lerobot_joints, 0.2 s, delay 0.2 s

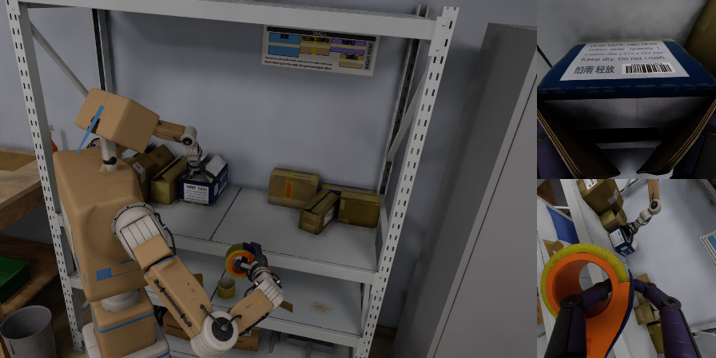R joints 21 54 -29 100 -39 35 72, 405 -173 165, 26 96 -10, 51 -5 86, 19, tips 0 -23 145, 0 13 146. L joints 106 45 -124 75 -64 -11 77, 525 507 109, 32 33 -89, -73 69 0, 126, tips 0 98 129, 0 -100 130. Torso joints 546. Base. Camera -189 -1111 976, 52 74 -43, 84 -54 7
{"right_j1.pos": 21.2, "right_j2.pos": 53.9, "right_j3.pos": -29.5, "right_j4.pos": 99.6, "right_j5.pos": -38.9, "right_j6.pos": 34.8, "right_j7.pos": 72.0, "right_grip.pos": 15, "right_thumb_x.pos": 0.0, "right_thumb_y.pos": -22.8, "right_thumb_z.pos": 145.4, "right_index_x.pos": 0.0, "right_index_y.pos": 13.2, "right_index_z.pos": 145.9, "left_j1.pos": 105.8, "left_j2.pos": 44.7, "left_j3.pos": -123.6, "left_j4.pos": 74.7, "left_j5.pos": -63.7, "left_j6.pos": -10.8, "left_j7.pos": 76.6, "left_grip.pos": 100, "left_thumb_x.pos": 0.0, "left_thumb_y.pos": 98.3, "left_thumb_z.pos": 128.9, "left_index_x.pos": 0.0, "left_index_y.pos": -99.9, "left_index_z.pos": 130.3, "t1.pos": 545.6, "forward.pos": 0.0, "left.pos": 0.0, "turn_left.pos": 0.0}

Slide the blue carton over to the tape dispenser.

{"right_j1.pos": 21.2, "right_j2.pos": 53.9, "right_j3.pos": -29.5, "right_j4.pos": 99.7, "right_j5.pos": -39.0, "right_j6.pos": 34.8, "right_j7.pos": 72.1, "right_grip.pos": 4, "right_thumb_x.pos": 0.0, "right_thumb_y.pos": 4.7, "right_thumb_z.pos": 133.2, "right_index_x.pos": 0.0, "right_index_y.pos": -24.4, "right_index_z.pos": 121.4, "left_j1.pos": 105.8, "left_j2.pos": 44.7, "left_j3.pos": -123.6, "left_j4.pos": 74.7, "left_j5.pos": -63.6, "left_j6.pos": -10.8, "left_j7.pos": 76.6, "left_grip.pos": 100, "left_thumb_x.pos": 0.0, "left_thumb_y.pos": 75.1, "left_thumb_z.pos": 141.9, "left_index_x.pos": 0.0, "left_index_y.pos": -63.5, "left_index_z.pos": 148.1, "t1.pos": 545.7, "forward.pos": -0.1, "left.pos": 0.1, "turn_left.pos": 0.0}
